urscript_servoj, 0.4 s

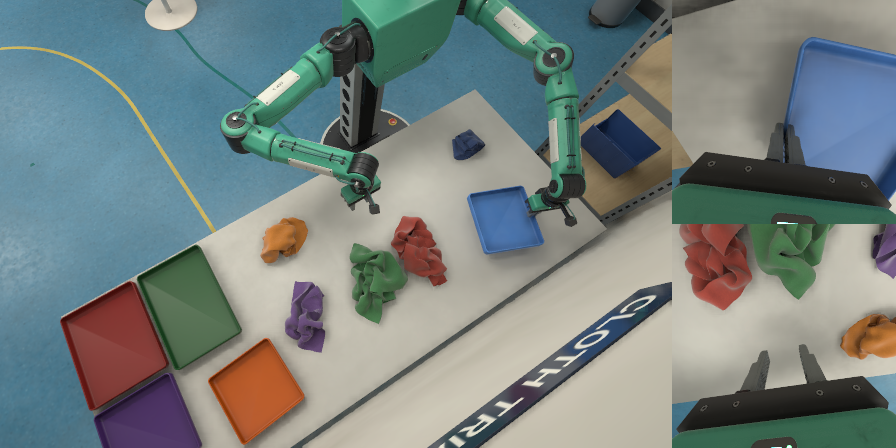R joints 91 78 -85 116 93 -95 38, 481 -425 970, 0 0 -100, 0 -100 0, 44. L joints 94 4 -122 40 117 -73 9, 790 91 852, 0 0 -100, -38 -92 0, 4. Torso joints 584. Base. Camera 846 -719 2015, -31 17 -94, 52 85 -1
servoj([1.5815, 1.3558, -1.4801, 2.0233, 1.6147, -1.6562, 0.6683]) # right
rq_move(154) # right
servoj([1.6379, 0.0708, -2.1241, 0.7032, 2.0441, -1.2784, 0.1511]) # left
rq_move(247) # left
set_torso([0.584])
set_base([0.000, 0.000, 0.0000])

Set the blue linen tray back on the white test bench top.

servoj([1.5815, 1.3565, -1.4801, 2.0244, 1.6146, -1.6560, 0.6686]) # right
servoj([1.5658, 0.0615, -2.1076, 0.6539, 2.0162, -1.2445, 0.1264]) # left
rq_move(255) # left
